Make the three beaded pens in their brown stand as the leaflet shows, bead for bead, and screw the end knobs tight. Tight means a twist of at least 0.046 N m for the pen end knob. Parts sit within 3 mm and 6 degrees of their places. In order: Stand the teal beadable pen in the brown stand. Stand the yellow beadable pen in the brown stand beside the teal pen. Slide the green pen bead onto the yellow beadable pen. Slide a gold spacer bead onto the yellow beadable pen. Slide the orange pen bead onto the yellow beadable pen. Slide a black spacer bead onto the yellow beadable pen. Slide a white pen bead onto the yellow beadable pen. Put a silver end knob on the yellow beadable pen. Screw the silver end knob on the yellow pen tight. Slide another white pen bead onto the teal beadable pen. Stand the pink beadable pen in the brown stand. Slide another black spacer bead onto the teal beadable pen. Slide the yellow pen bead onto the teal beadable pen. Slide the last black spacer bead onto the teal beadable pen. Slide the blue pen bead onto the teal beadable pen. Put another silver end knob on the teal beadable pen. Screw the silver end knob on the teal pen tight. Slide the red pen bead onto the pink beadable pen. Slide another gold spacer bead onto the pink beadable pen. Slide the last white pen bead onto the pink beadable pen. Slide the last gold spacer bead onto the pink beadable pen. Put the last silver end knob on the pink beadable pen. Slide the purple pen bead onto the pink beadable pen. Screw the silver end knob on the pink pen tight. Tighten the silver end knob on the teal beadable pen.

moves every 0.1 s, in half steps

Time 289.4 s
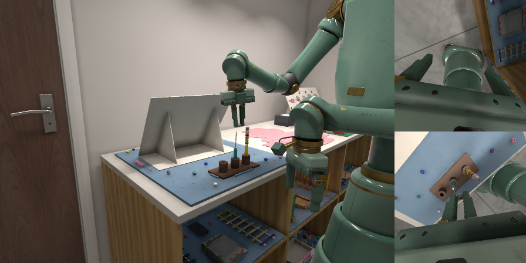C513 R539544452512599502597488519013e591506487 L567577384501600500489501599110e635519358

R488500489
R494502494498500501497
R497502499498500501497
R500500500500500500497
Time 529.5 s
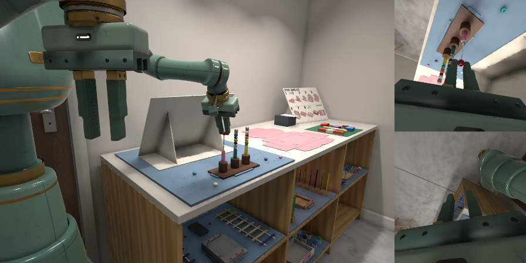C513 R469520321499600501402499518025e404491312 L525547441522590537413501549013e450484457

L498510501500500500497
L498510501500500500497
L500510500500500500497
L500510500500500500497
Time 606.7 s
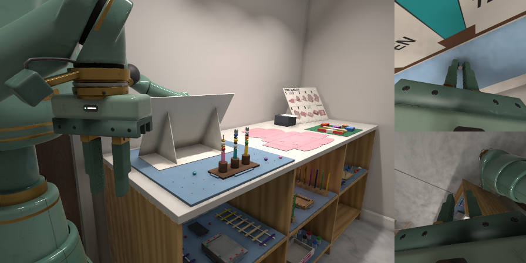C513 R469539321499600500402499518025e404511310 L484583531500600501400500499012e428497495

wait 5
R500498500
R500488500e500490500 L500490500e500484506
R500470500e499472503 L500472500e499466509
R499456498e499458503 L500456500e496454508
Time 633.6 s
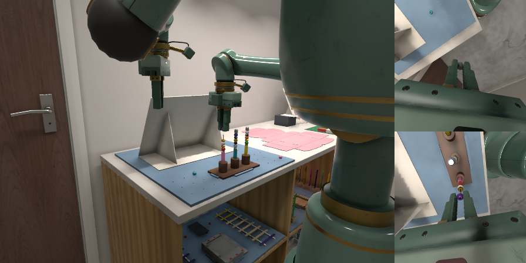C513 R522545438500600499563499422014e590489414 L473520405499600501491500400012e475483333

R499508496e501498504
R501506497
R502504499500500500497
R502502499500500500497
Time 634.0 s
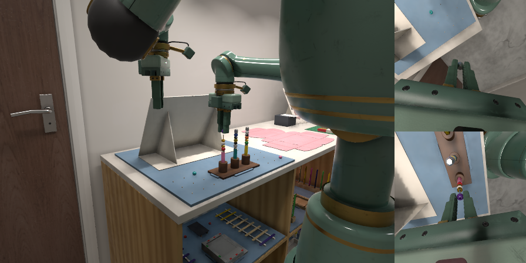C513 R522546438500600499563499422014e590489414 L473520405499600501491500400012e475483333

hold
R500498500500500500497
R502498499500500500497
R502498499500500500497
R500500500500500500497
R500500500500500500497
R500498500500500500497
R500500500500500500497
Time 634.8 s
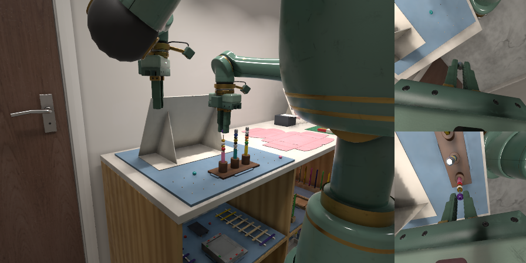C513 R522546438500600499563499422014e590489414 L473520404499600501491500400012e475483333

R500500500500500500497
R497500499500500500497
R498500501500500500497
R500502500500500500497
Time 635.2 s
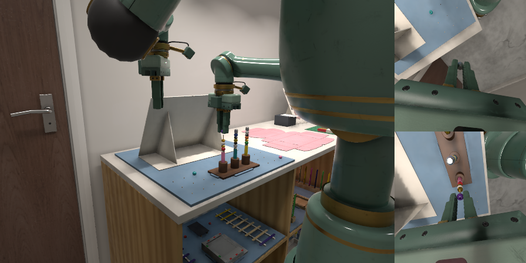C513 R522547438500600499563499422014e589489414 L473520404499600501491500400012e475483333

R500504500500500500497
R500506500500500500497e501500504
R500504500500500500497
R502504499500500500497
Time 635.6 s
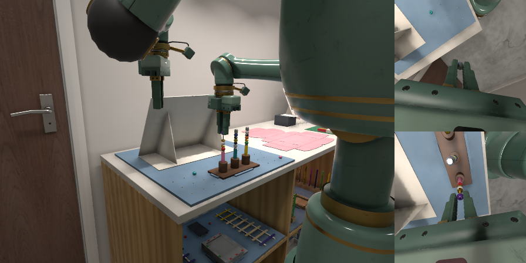C513 R522548438500600499563499422014e589489415 L473520404499600501491500400012e475483333

R500504500
R500506500500500500497
R500508500501500502497e502498506
R502510499501500502497
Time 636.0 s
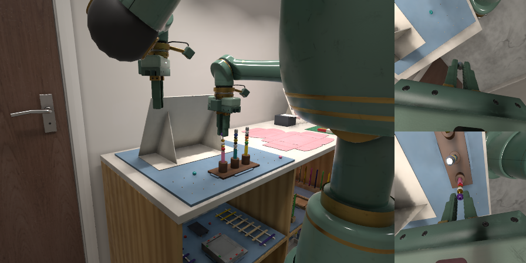C513 R522550438500600499563499422014e589489415 L473520404499600501491500400012e475483333

R502510499500500500497
R500508500500500500497
R500508500
R500506500500500500497
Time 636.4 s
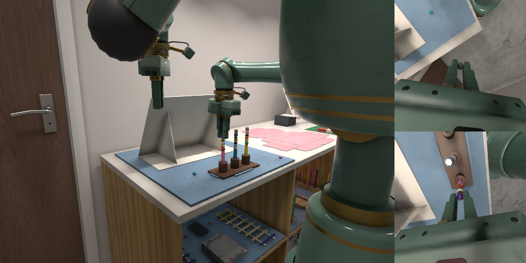C513 R522552438500600499563499422014e589489415 L473520404499600501491500400012e475483333

R500504500500500500497
R500500500
R501498497500500500497
R502498499500500500497
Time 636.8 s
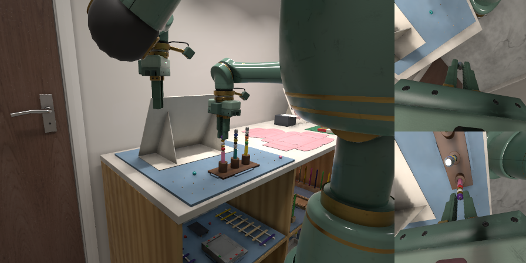C513 R522552438500600499563499422014e589489414 L473520405499600501491500400012e475483333

R500500500500500500497
R500500500500500500497
R500498500500500500497
R500498500500500500512
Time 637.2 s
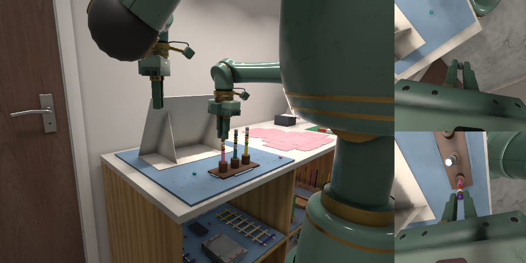C513 R522552438500600499563499422019e589489414 L473520404499600501491500400012e475483333

hold
hold
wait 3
R502496499
R502490499
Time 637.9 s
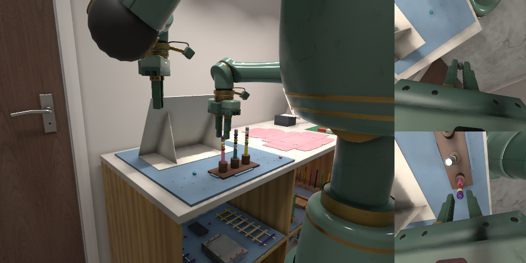C513 R522551438500600499563499422026e589489414 L473520404499600501491500400012e475483333

R500482500
R502476499
R509468501e508506499
R520466503
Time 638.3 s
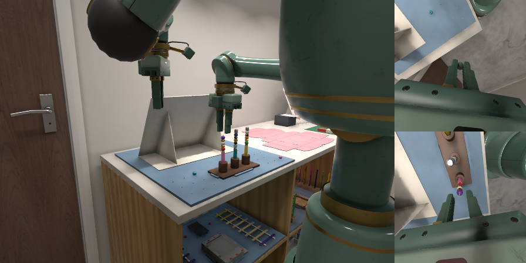C513 R523545439500600499563500422026e590489415 L473520405499600501491500400012e475483333

R537466508e530516500
R555468512
R573470521e556524503
R587474529499500498503 L503500501
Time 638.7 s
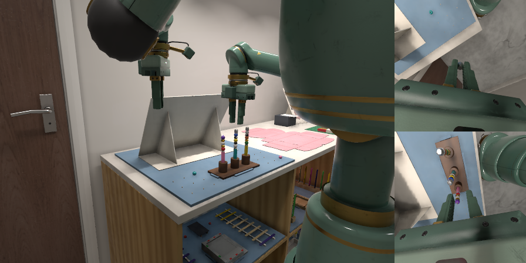C513 R534539441499600499563500422026e600494416 L473520404499600501491500400012e475483333

R591484536 L508502506
R593492541499500498506 L517506511
R593500548 L534516524
R594504549499500498503e576502522 L548524538
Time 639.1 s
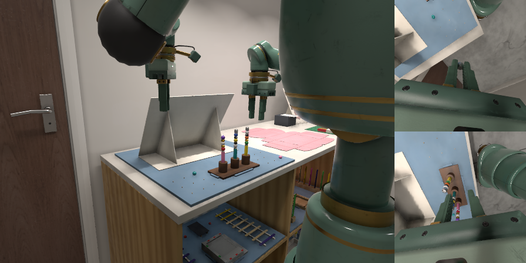C513 R553537450500600499563500422032e616496420 L477522407499600500491500400012e477484336

R591502548 L559530547
R592500550e560502502 L569534550e551522548
R590500551 L571534549
R588498551500500500505e542502494 L572536549
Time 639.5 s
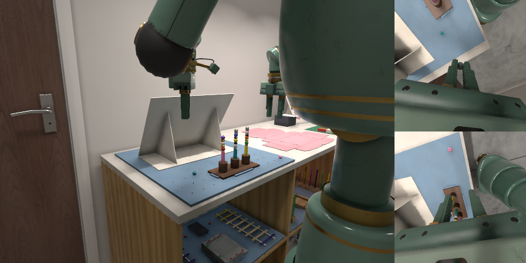C513 R575537462500600499563499422040e629497421 L493530419499600500491500400012e486488346

R578498547 L568532548
R568500537e528498496 L566530549
R549500525 L564528549
R531500515e504502494 L563528546
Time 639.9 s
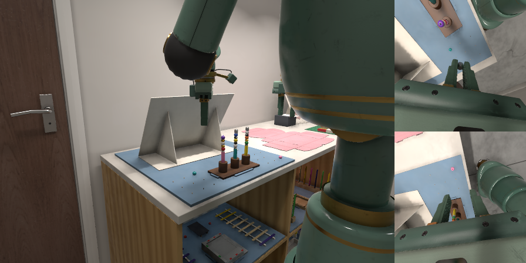C513 R587537469499600499563499422040e636496420 L505537429499600500491500400012e496489356

R513500506 L556522539
L551518535
L545514531
L537512527
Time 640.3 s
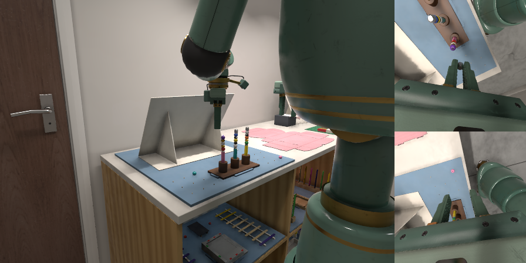C513 R588537470500600499563499422040e636497419 L517541437499600500491500400012e504488364

L530508523
L521506516
L514504510
L508502506
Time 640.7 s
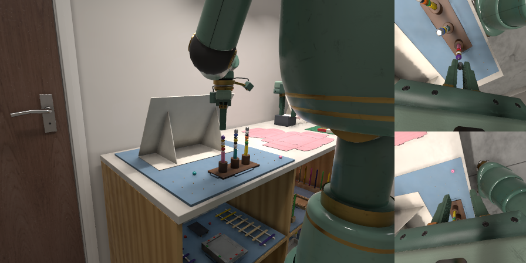C513 R588537470500600499563499422040e636497419 L522543441499600500491500400012e507487368

L506500504
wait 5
L500500500
hold
hold
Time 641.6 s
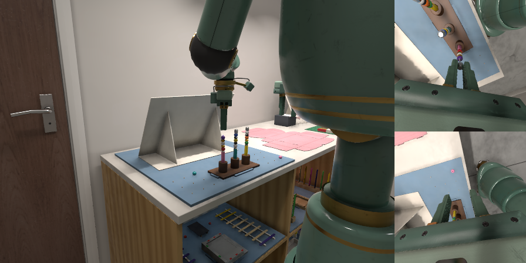C513 R588537470500600499563499422040e636497419 L522543441499600500491500400012e508486369

L500504500
L500510500
L500512500
L500510500
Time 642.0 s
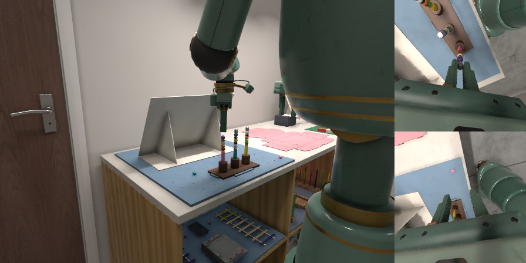C513 R588537470500600499563499422040e636497419 L522545441499600500491500400012e508486369

L500508500
L500506500
hold
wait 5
L502500499
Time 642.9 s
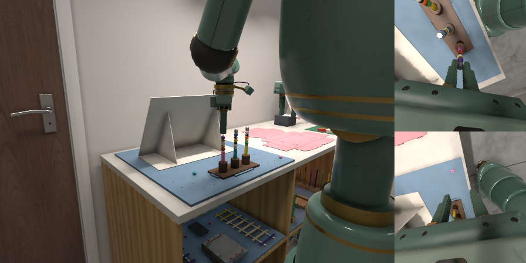C513 R588537470500600499563499422040e636497419 L522546441499600501491500400012e508486369

L501502497
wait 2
L500500500
hold
L502500499
L502502499
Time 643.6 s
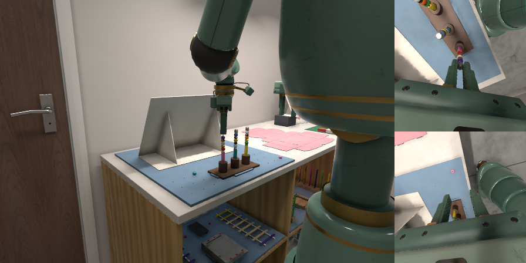C513 R588537470500600499563499422040e636497419 L522547441499600500491500400012e508486369

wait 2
L500500500
hold
L499502498
hold
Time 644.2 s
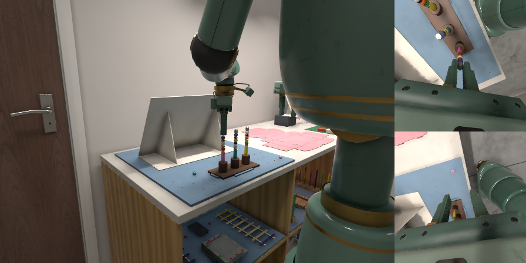C513 R588537470500600499563499422040e636497419 L522547441499600501491501400012e508486369

hold
L500500500
hold
L500500500
hold
L499502498
hold
L500500500
hold
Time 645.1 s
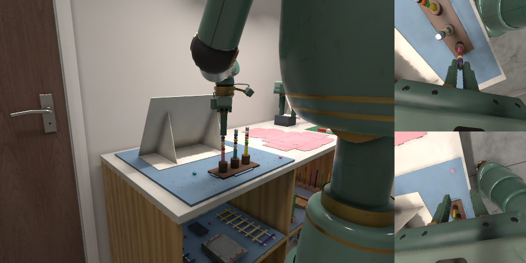C513 R588537470500600499563499422040e636497419 L522548441499600501491501400012e508486369

hold
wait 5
L502500499
L503500501
hold
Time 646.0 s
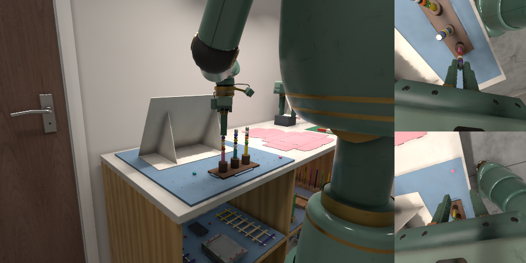C513 R588537470500600499563499422040e636497419 L522548442499600500491500400012e508486369

L502500499
hold
hold
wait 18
L500500500500506500500
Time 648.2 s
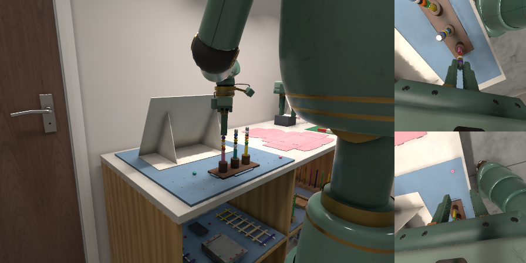C513 R588537470500600499563499422040e636497419 L523548442499600501491500400012e508486369

L500500500500520500500
L500500500500528500500
L500500500500530500500
L500500500500532500500
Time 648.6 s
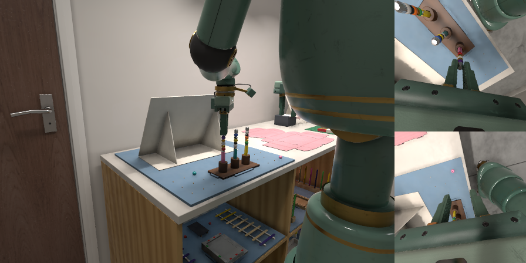C513 R588537470500600499563499422040e636497419 L523548442499600500471500404012e507486370

L499500498500532500500
L499500498499530498500
L502500499499530498500
L502500499500530500500
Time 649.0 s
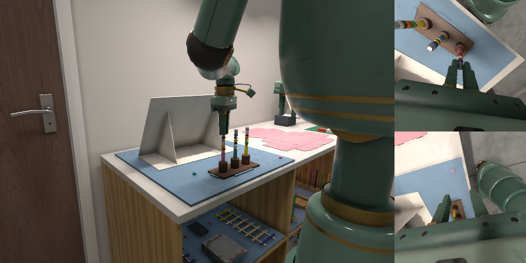C513 R588537470500600499563499422040e636497419 L523548441500600500450500414012e506485370

L500500500500532500500
L500500500500532500500
L500500500500530500500
L500500500500530500500
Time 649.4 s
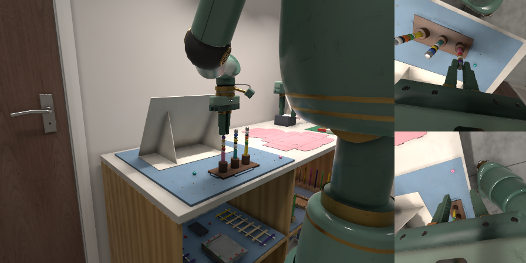C513 R588537470500600499563499422040e636497419 L523548441499600501431500428012e505484371

L499500498500530500500
L499500498500530500500
L500500500499532498500
L502500499499530498500
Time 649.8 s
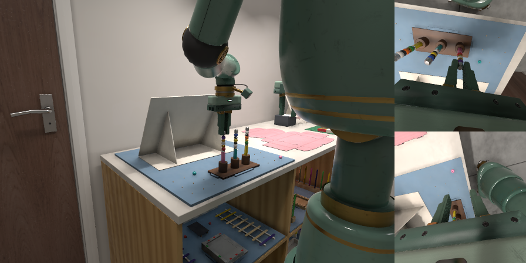C513 R588537470500600499563499422040e636497419 L524548441500600500416500446012e503483371

L502500499500530500500
L500500500500524500500
L500500500500512500500
hold
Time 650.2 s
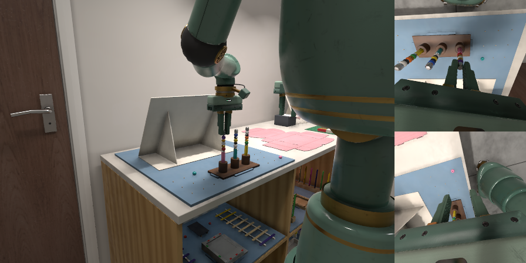C513 R588537470500600499563499422040e636497419 L524548441500600500409500458012e503483372

hold
L500500500500516500500
L502500499500548500500
L502500499500570500500
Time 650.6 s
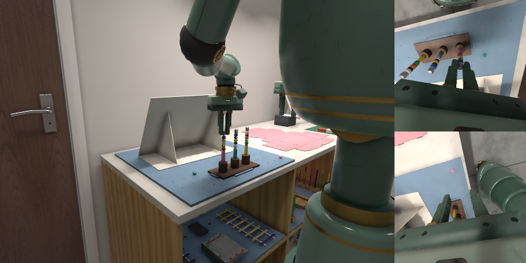C513 R588537470500600499563499422040e636497419 L524548440500600500402500480012e502482372

L500500500499576498500
L499500498499576498500
L499500498500578500500
L502500499500562500500
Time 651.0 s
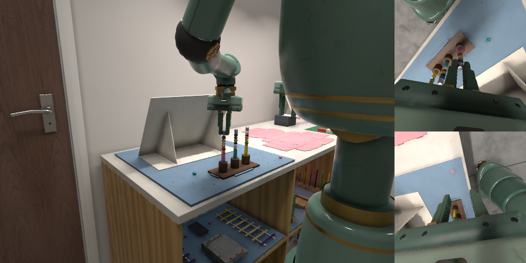C513 R588537470500600499563499422040e636497419 L524548440500600500406500535012e500480373

L502500499499530498500
L500500500499508498500
hold
hold
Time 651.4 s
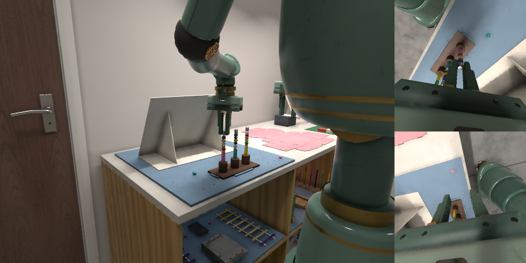C513 R588537470500600499563499422040e636497419 L524548440501600500410501543012e499480373

L500500500500500500509
hold
hold
hold
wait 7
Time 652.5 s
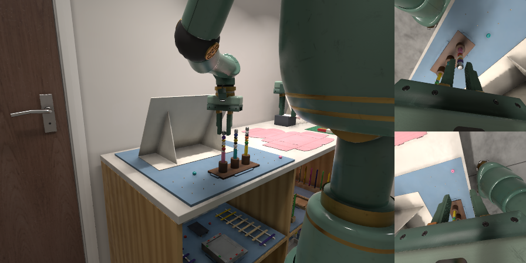C513 R588537470500600499563499422040e636497419 L524548440501600500410501543021e499480373

L501498497500486500500
L501498497500462500500
L499500498500444500500
L500500500500438500500
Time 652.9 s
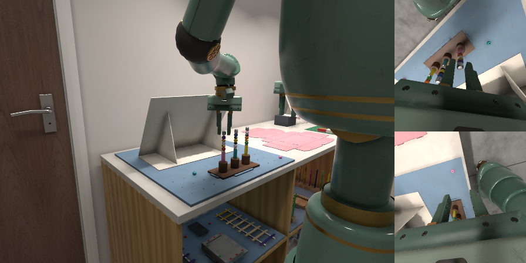C513 R588537470500600499563499422040e636497419 L524548440501600500401501514021e500481373

L500500500500436500500
L501500497500438500500
L501500497501438502500
L500498500501438502500
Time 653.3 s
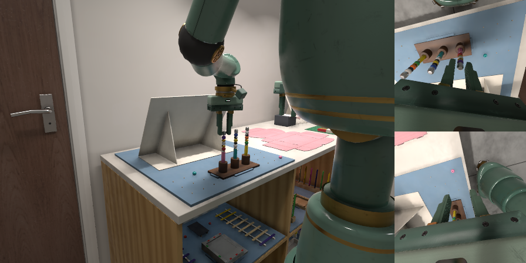C513 R588537470500600499563499422040e636497419 L524548440500600501404501473021e501482372

L500500500500438500500
L500500500500438500500
L500500500500438500500
L500498500500438500500
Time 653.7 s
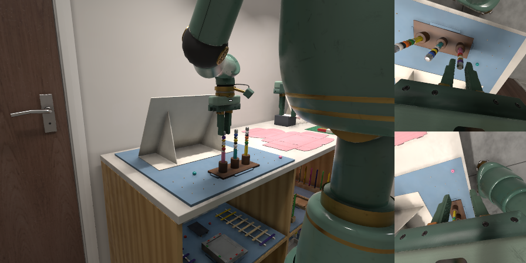C513 R588537470500600499563499422040e636497419 L524548441500600501430501429021e503484371

L501500497500438500500
L501500497500438500500
L500498500500440500500
L500498500500438500500
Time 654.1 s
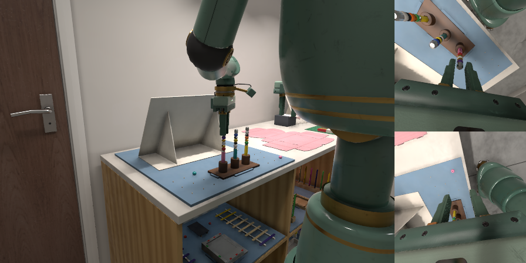C513 R588537470500600499563499422040e636497419 L523548442500600501469501405021e506485370

L499500498498438501500
L499500498498438501500
L500500500500452500500
L500500500500476500500
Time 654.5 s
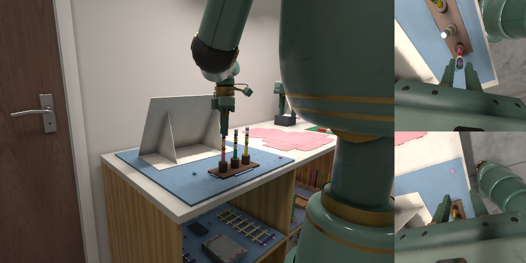C513 R588537470500600499563499422040e636497419 L522548442500600500508500400021e508486369

hold
hold
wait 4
L500498500501500502497
L502500499501500502497
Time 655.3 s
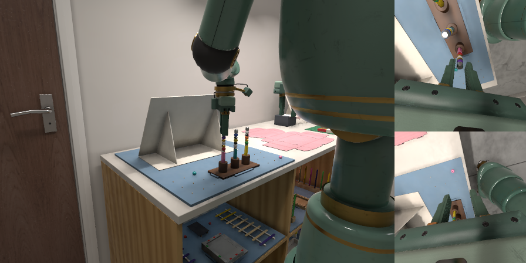C513 R588537470500600499563499422040e636497419 L522548442499600500509500400021e509486370

L502500499
L499500498500500500497
hold
L500500500500500500497
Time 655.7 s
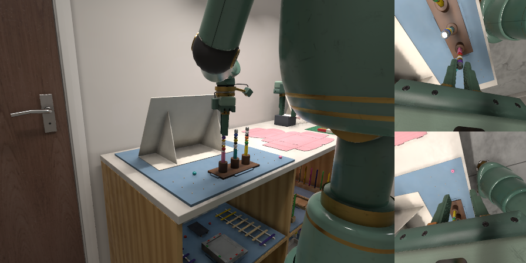C513 R588537470500600499563499422040e636497419 L523548442499600500509500400015e509486369

hold
L500498500500500500497
hold
L499500498500500500497
L501500497500500500497
L502500499500500500497
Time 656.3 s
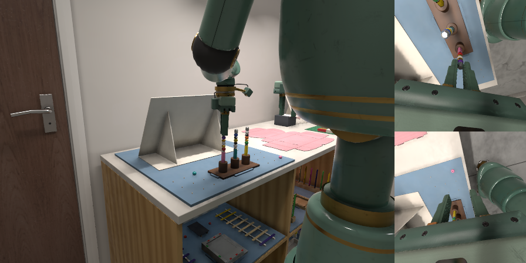C513 R588537470500600499563499422040e636497419 L523548442499600500509500400013e509486369

L500498500500500500497
L500498500500500500497
hold
hold
hold
hold
L500500500500500500497
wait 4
L499498498500518500500
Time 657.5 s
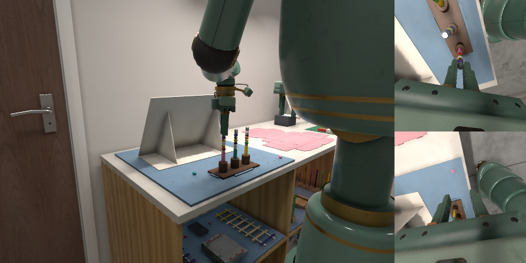C513 R588537470500600499563499422040e636497419 L523548442499600500509500400013e509486370

L499498498500546500500
L500500500499566498500
L500500500499574498500
L499500498502574499500
